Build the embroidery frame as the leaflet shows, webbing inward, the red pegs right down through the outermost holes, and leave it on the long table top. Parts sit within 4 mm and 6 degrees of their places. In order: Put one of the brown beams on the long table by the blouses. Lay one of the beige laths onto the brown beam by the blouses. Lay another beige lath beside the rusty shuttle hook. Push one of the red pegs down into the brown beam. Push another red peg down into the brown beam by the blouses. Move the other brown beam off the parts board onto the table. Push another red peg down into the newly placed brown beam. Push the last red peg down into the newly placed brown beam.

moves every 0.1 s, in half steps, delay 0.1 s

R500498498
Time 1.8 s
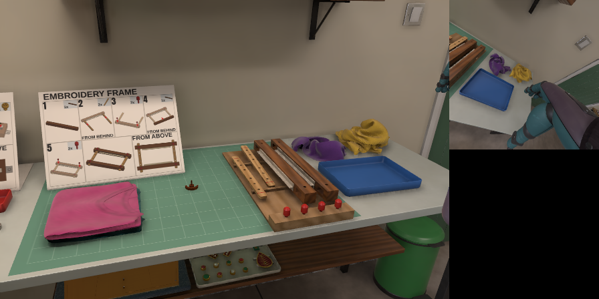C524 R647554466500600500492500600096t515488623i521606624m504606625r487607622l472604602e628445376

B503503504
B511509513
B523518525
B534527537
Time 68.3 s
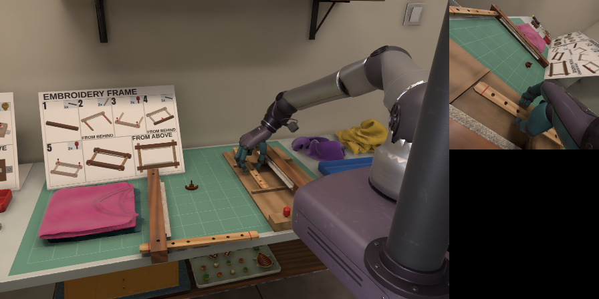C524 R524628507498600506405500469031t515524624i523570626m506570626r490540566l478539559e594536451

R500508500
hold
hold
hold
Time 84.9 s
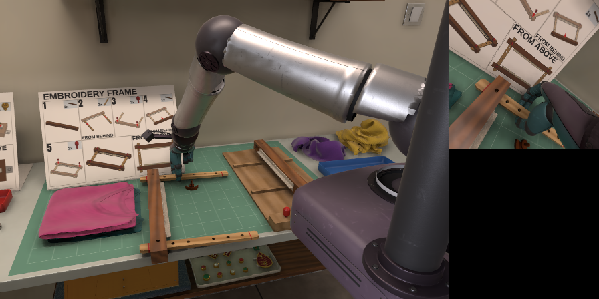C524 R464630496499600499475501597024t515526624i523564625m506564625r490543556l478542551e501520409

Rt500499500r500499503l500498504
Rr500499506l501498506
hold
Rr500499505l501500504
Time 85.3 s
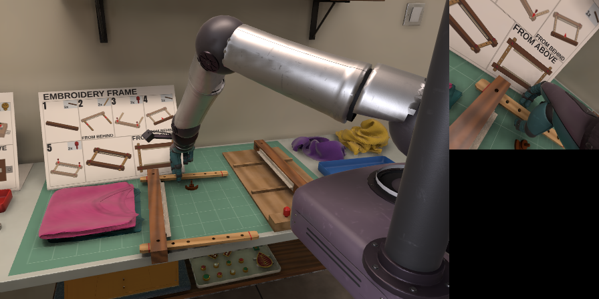C524 R464630496499600499475501597033t515523624i523570625m506570625r490541560l478540555e501520409

Rr500500502l500500502
Rr500500502l500500502
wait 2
R502494498
R502490498
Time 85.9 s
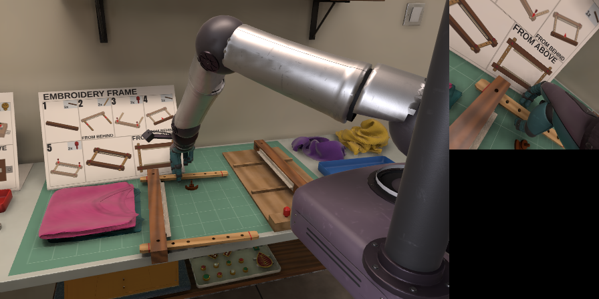C524 R464630496499600499475501597032t515523624i523570625m506570625r490541566l478539560e501520409

R502484498
R502480498
R503476496
R505474497
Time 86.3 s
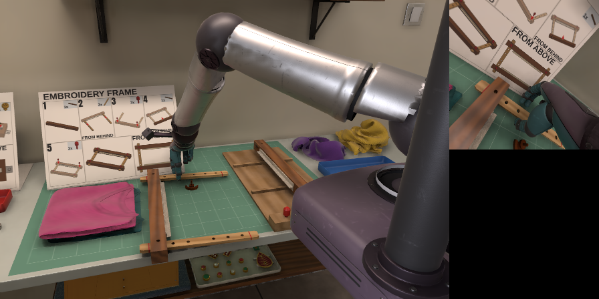C524 R464628496499600499475501597032t515523624i523570625m506570625r490541566l478539560e501518408

R502474498
R502478498
hold
hold
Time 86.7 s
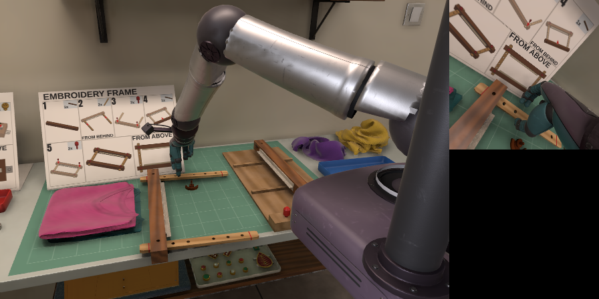C524 R464625495499600499475501597032t515523624i523570625m506570625r490541566l479539560e501516408

hold
hold
R514490491t500499500i500501500m500501500
R526480481
R544466464502498500500
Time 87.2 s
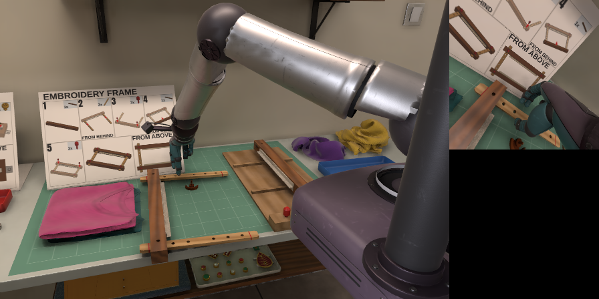C524 R465624495499600499475501597032t515523624i523571625m506570625r490541566l479539560e502515407

R557458453502496500500
R567456442502496498500
R576462440
R580472439
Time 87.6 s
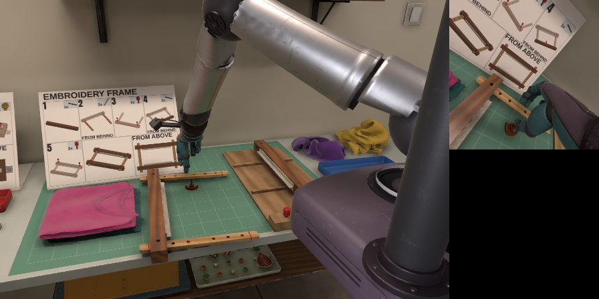C524 R472618489499600500474500597034t515522624i523571625m506571625r490541566l479539560e505503405

R585480442500498500500
R585486442
R584490442
R583490435
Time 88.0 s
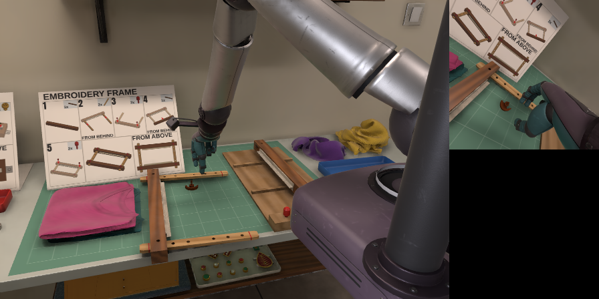C524 R485615480500600500473499596034t515522624i523571625m506571625r490541566l479539560e511492403

R587490434
R591490435
R594490440
R594490442
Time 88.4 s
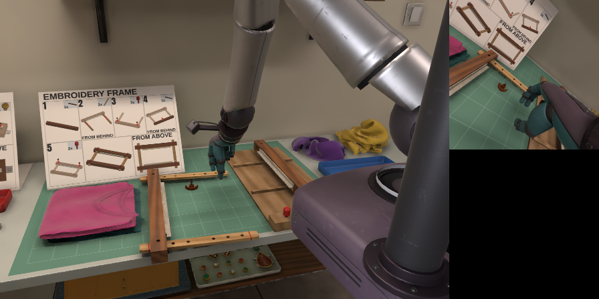C524 R499613469499600500473499596034t515522624i523571625m506571625r490541566l479539560e519483403

R591492443
R590492441
R586494440
R585492436
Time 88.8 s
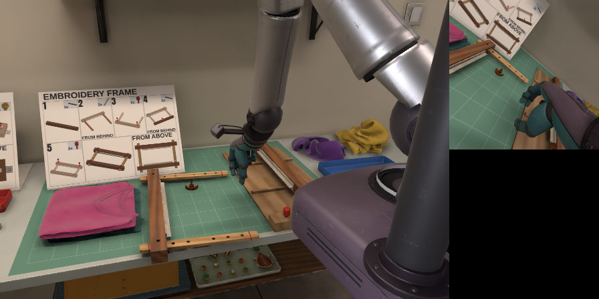C524 R513612460499600500473499596034t515522624i523571625m506571625r490541566l479539560e527477405

R583492433
R585494434
R585500434
R582510437
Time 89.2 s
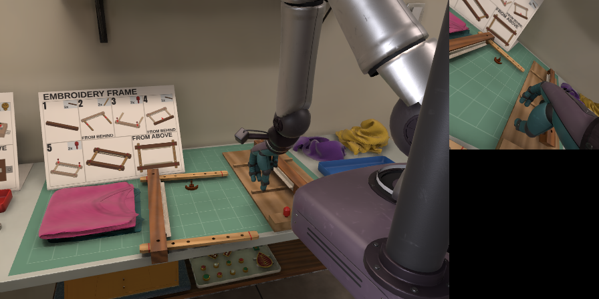C524 R526611450500600500473500596034t515522624i523571625m506571625r490541566l479539560e534473406

R573520442e507520534
R559530453
R542532464
R525526477
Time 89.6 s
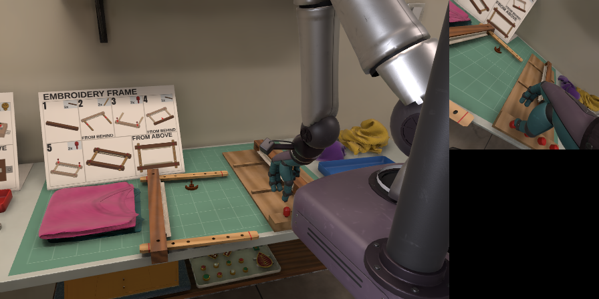C524 R538613441500600500473500596034t515522624i523571625m506571625r490541566l479539560e536475411

hold
hold
hold
hold
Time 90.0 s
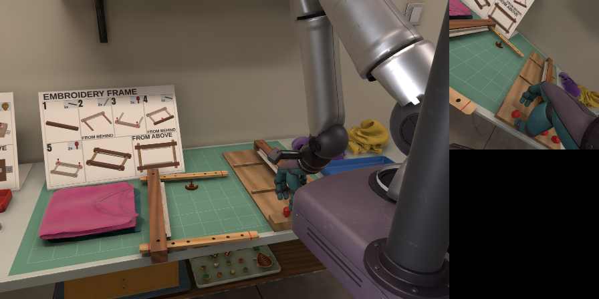C524 R541617438500600500473500596034t515522624i523571625m506571625r490541566l479539560e534479415

hold
R502502498
R502506498
R504512499
R504516501
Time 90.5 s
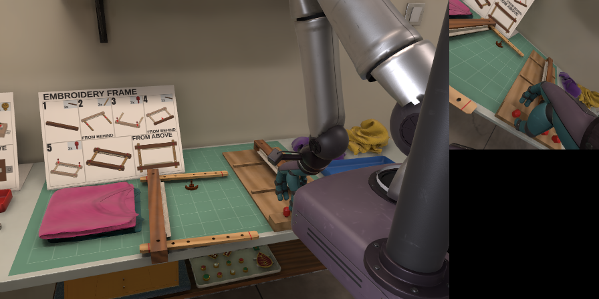C524 R541617438500600500473500596034t515522624i523571625m506571625r490541566l479539560e534480415

R504518499
R504518499
R504518499
R504518499
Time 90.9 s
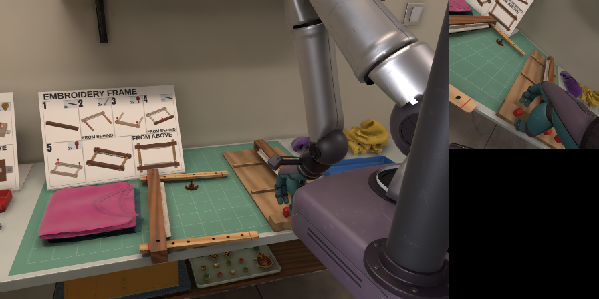C524 R542620438500600500473500596034t515522624i523571625m506571625r490541566l479539560e533483418

R502518498
R504518499
R504516501
R504512501
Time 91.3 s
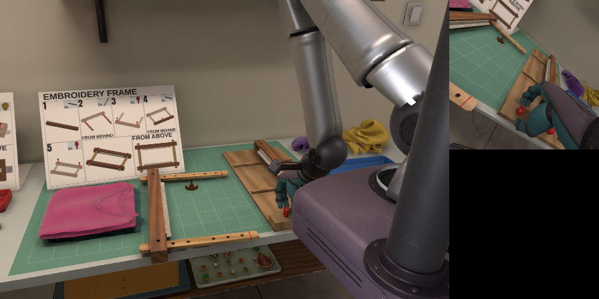C524 R542623438500600500473500596034t515522624i523571625m506571625r490541566l479539560e531487421

hold
hold
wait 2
Rt500505500i500495500m500495500
hold
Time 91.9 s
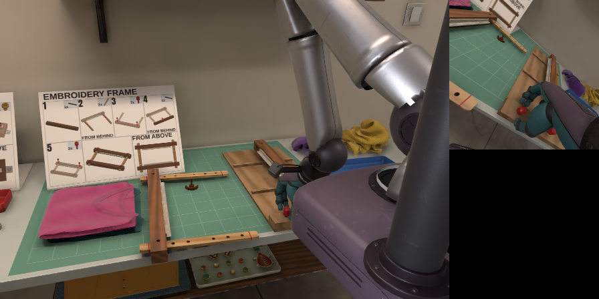C524 R542625438500600500473500596034t515522624i523571625m506571625r490541566l479539560e531489422

Rt500505500i500495500
Rt500505500i500495500m500495500
Rt500504500i500495500m500495500
Rt500504500i500495500
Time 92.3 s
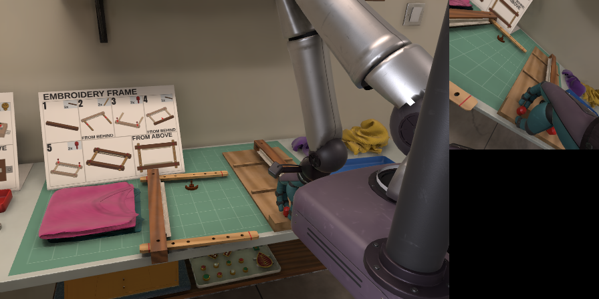C524 R542625438500600500473500596023t515528624i523566625m506566625r490541566l479539560e531489422

Rt500504500i500495500m500495500
Rt500504500i500495500m500495500
Rt499500500i500499500m500495500
Rm500495500
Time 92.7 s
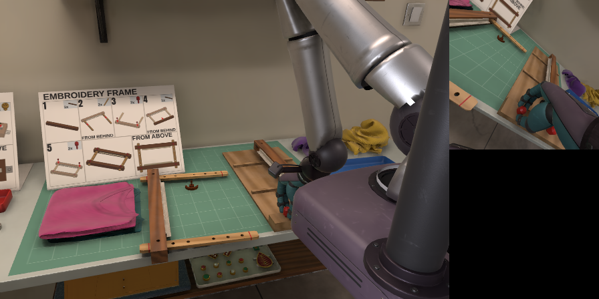C524 R542625438500600500473500596014t515532625i524561626m506559625r490541566l479539560e531489422

Rt500503499i500497499m500499500
Rt501510498i499494499m500498499r500500499l500500499
Rt501513496i499493498m500498498r500500497l501500497
Rt501514496i499493498m499496498
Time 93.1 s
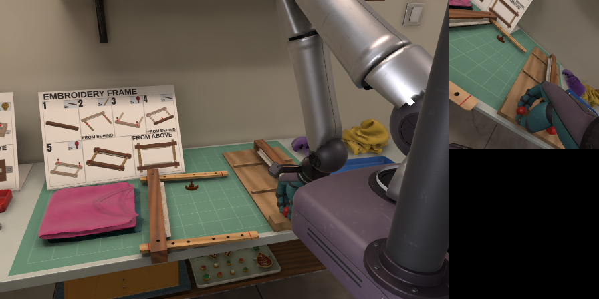C524 R542625438500600500473500596012t515532625i524559626m507557625r490541566l478539560e531489422

Ri499492497m499495497r500500497
Rr500500497l501501497
Rt503512496i498491497m500496498
Rt503513496r500500497
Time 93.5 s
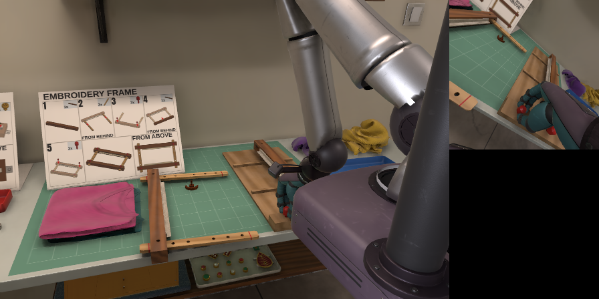C524 R542625438500600500473500596009t514534624i525560626m506556624r490540562l479539556e531489422

Rr500500497l500500498
Ri498490497l500500498
Rr500501497l500500498
Rt503514496i497489496l500501498
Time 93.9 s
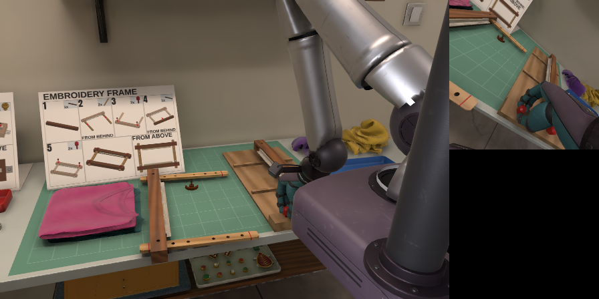C524 R542625438500600500473500596009t515534624i525560626m506556624r490540558l479540553e531489422

hold
Rr499501499
Rt503515495l500501499
hold
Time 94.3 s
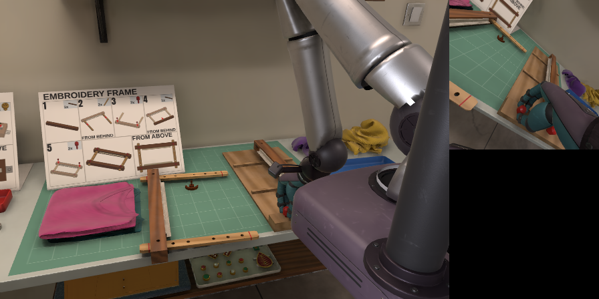C524 R542625438500600500473500596009t515534624i524560626m506556624r490542556l479541551e531489422

Ri498488496r500501499
hold
Rt503516494i498487495m500496498
R502494498r500501500
R502490498
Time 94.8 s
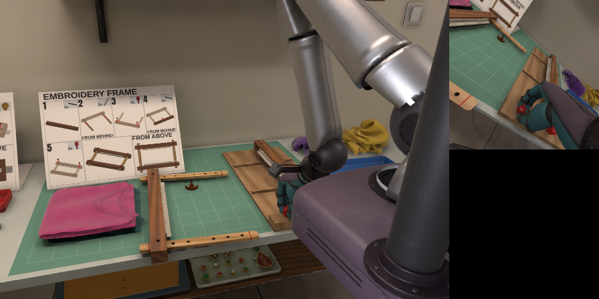C524 R542625438500600500473500596008t515535624i524560626m506556624r490543556l478542551e531489422

R502484498
R502478498
R502476500
R502474500
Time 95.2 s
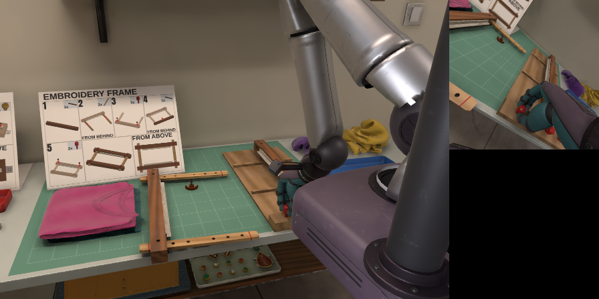C524 R542623438500600500473500596008t515535624i525560626m506555624r490543556l478542551e532486421

R502474500
R500476498
R500476498
R500476498
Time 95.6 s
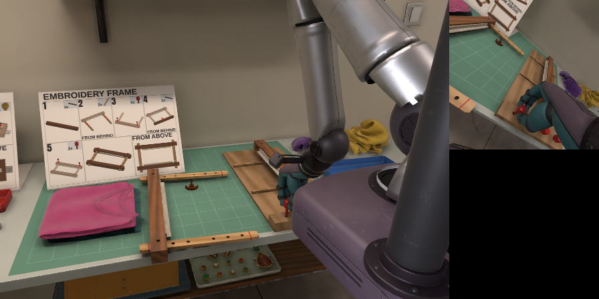C524 R542619438500600500473500596008t515535624i525560626m506555624r490543556l478542551e534482417

R500476498
R500476498
R502480498t503516495i496486495m500497499
R502484500
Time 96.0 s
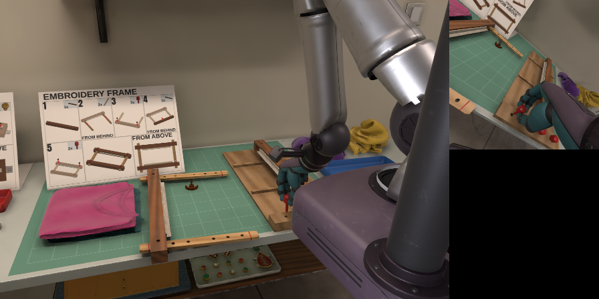C524 R542615438500600500473500596008t515535624i525560626m506555624r490543556l478542551e536477414

hold
R502494500
hold
hold
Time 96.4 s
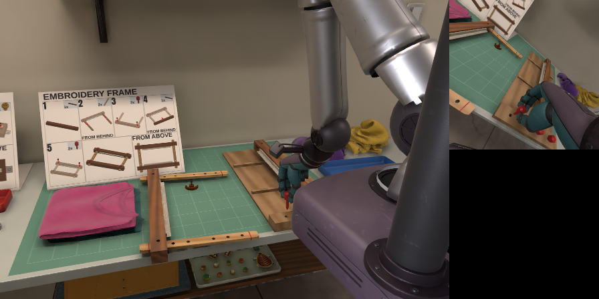C524 R542613438500600500473500596009t515534624i523560626m506555624r490543556l478542551e537475412

hold
R491498494
R476498487
R453494478
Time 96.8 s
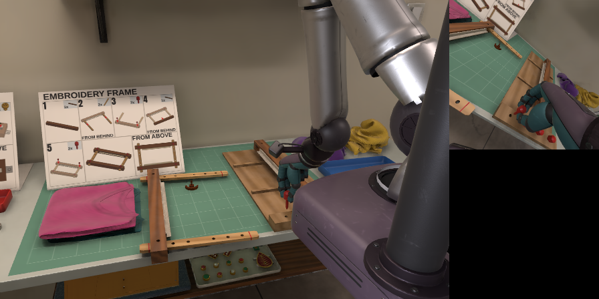C524 R541613438500600500473500596009t515534624i523560626m506555624r490543556l478542551e537475412

R437490471
R427490469
R425490466
R425492466
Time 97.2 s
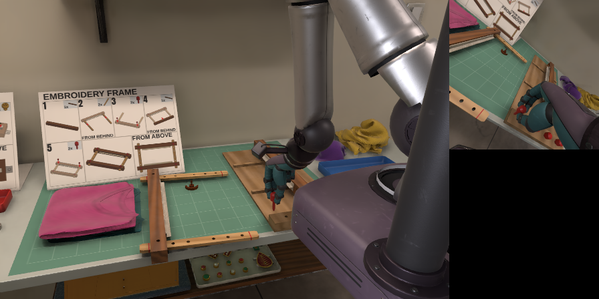C524 R531612434500600500473500596009t515534624i523560626m506555624r490543556l478542551e532474404

R425492466
R423492468
R421494467
R421496467
